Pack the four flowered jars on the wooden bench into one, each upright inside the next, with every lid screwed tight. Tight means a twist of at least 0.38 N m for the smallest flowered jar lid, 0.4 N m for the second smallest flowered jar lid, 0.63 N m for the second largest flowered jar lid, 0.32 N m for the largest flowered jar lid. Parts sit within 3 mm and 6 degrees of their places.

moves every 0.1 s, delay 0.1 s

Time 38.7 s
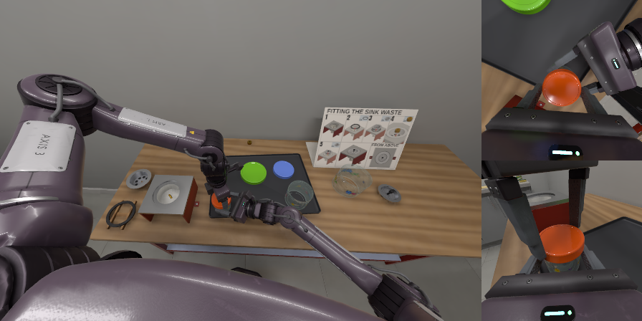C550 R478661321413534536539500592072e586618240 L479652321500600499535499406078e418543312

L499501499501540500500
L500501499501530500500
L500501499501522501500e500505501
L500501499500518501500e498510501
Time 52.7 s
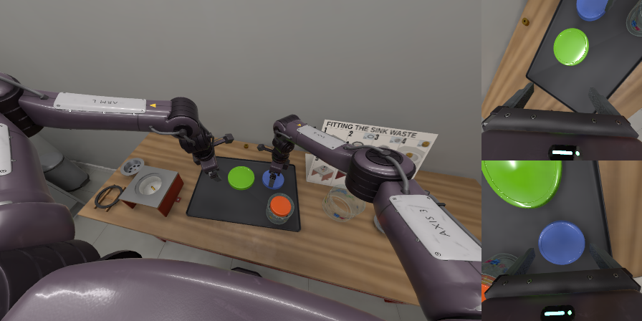C551 R540662354500600499539501592110e567567290 L474627343509595531530527409110e401536301

R501499497
R502499496 L503499498
hold
hold
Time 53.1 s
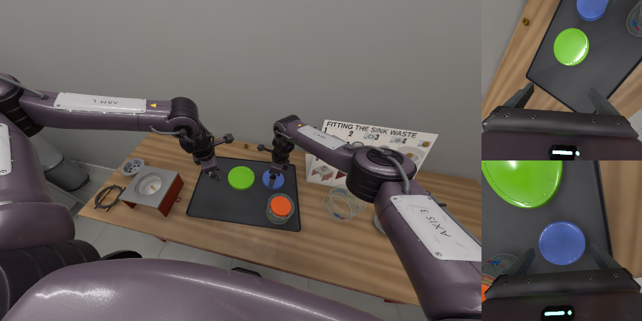C551 R540662354500600499539501592110e568567290 L475627343510595531530527409110e402536301

hold
R500503498500500499500
R499507498501501499500
R499509498
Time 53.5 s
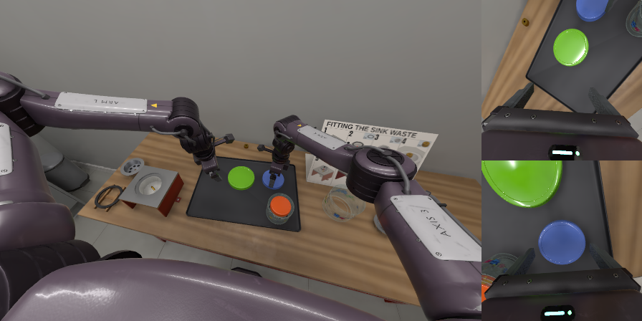C551 R540663354500600499539500592110e567568290 L475627343509595531530527409110e402536301

R501508498
R501506498
R501503498
R501501498
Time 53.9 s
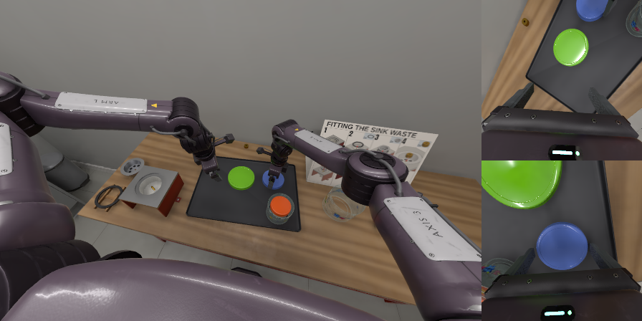C551 R540667354500600500540500592110e566570290 L475627343509595531530527409110e402536301

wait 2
R501499497500500500460
R501499497500500500460
R501499498500500500460
hold
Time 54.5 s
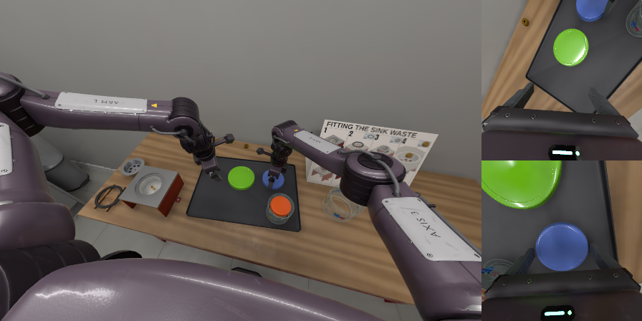C551 R540667354500600500540500592110e565570290 L475627343509595531530527409110e402536301

hold
hold
hold
R501498497500500500490
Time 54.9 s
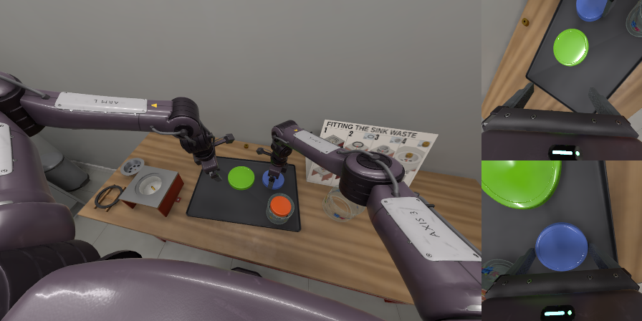C551 R540667354501600500540500592106e565570290 L475627343509595531530527409110e402536301

R501498497500500500490
R501499498500500500490
hold
hold
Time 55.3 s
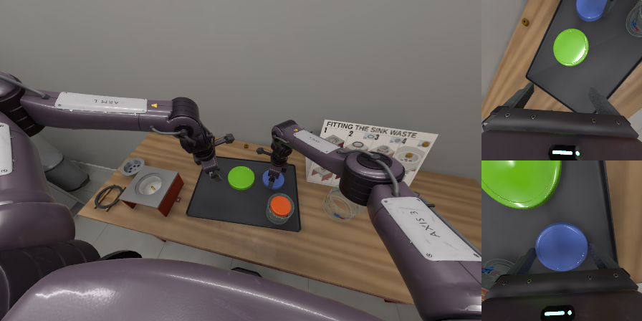C551 R540667354501600500540500592105e565570290 L475627343509595531530527409110e402536301

hold
hold
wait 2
R501485497502500500500 L511506492500501495500
R500471496504500501500 L524513484499503489500
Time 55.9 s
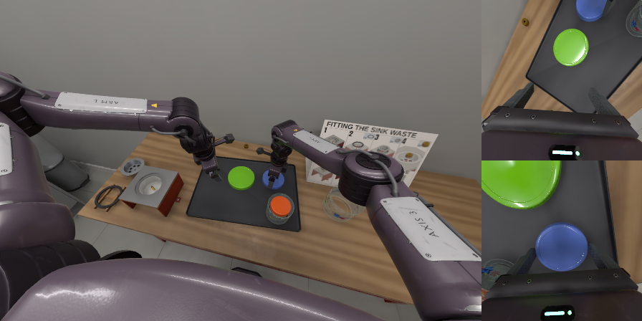C551 R540665354501600501540499592105e568569290 L477629342513594530531525408110e401537301

R501459492506500502500e539484494 L537520476498507482500
R500452485508500502500 L547525470498509475500
R500454475e536475490 L550526467498510469500e484533489
R499463464499499500500e523466493 L550524467499510466500
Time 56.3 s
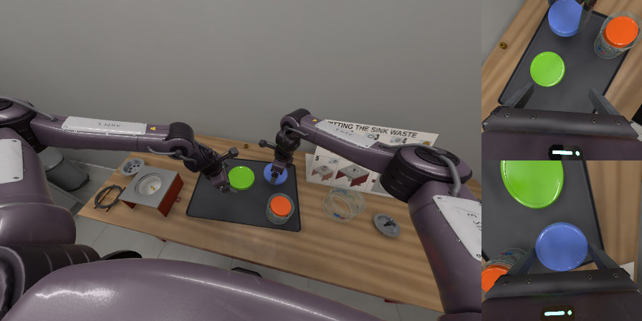C551 R539648350499599511540491591105e582563287 L493638332542587525527514405110e397545299

R499474452495499499500e517463493 L548522469500509465500
R500483443493500499500e515464491 L546522470501509466500
R501492441493500499500e513468490 L543521471502508470500
R502498444495500500500e510474490 L540519473502506474500
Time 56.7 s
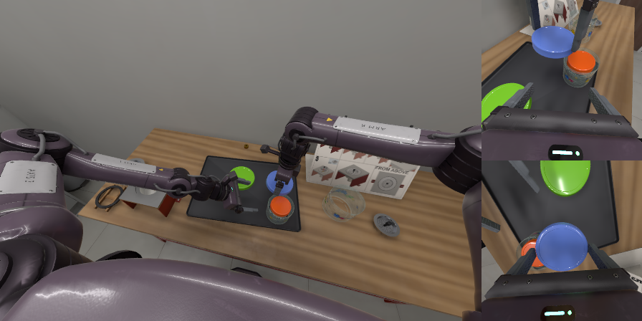C551 R539638329500600505539496592105e594547283 L514649319582556515517502401110e397561299

R501504457496500500500e508486493 L531514479501504482500
R501510470e504499497 L520510484501502489500
R500512485e502506500 L510505492
R500510495 L503502497500500498500
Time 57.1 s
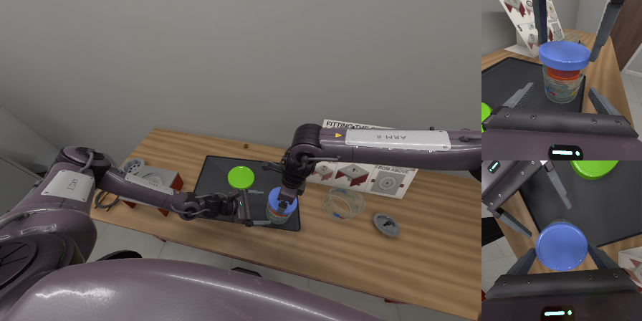C550 R539640313500600500539500592105e597540280 L525654311593535511512500401110e405577301

R500506499
hold
hold
hold
L500499499
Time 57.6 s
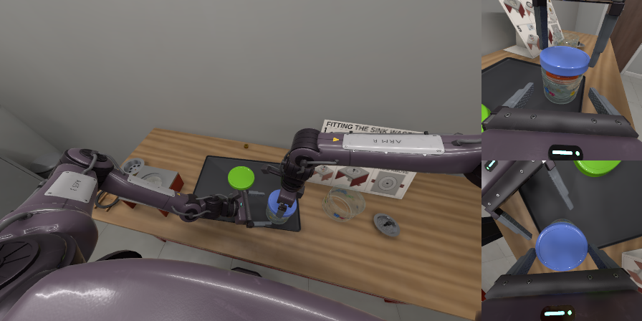C550 R539643312500600500539500592105e597542280 L526655311593534511512500401110e406579301

hold
R500499500 L499499500
R500499501
R500499500
hold
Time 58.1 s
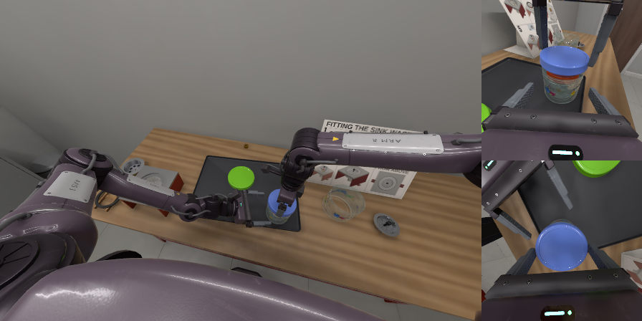C551 R539643313500600500539500592105e597542280 L525655311593534511512500401110e406579301

hold
L508502499
L516505500
L520507501
L522507501
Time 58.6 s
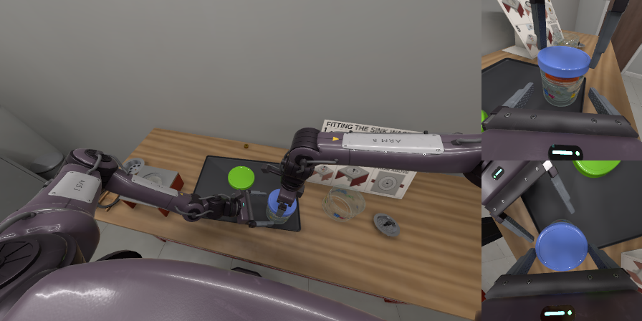C550 R539642313500600500539500592105e597542280 L530656311593534511512500401110e411582303

L522506501
L518506501
L513505500
L509503500
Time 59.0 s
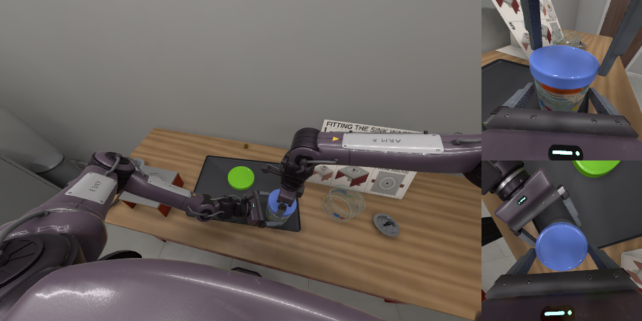C551 R539643313500600500539500592105e597542280 L538659312593534511512500401110e416585304

L504501500
hold
hold
L500500499500500500460
L500500499500500500460
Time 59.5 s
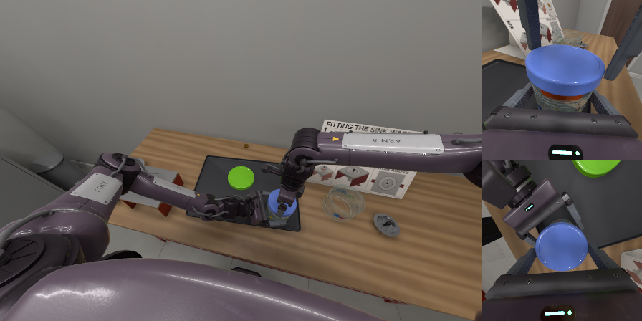C551 R539642313500600500539500592105e597542280 L540660313593534511512500401110e418586304

L500499499501500500460
hold
L500500499500500500460
L500500499500500500490
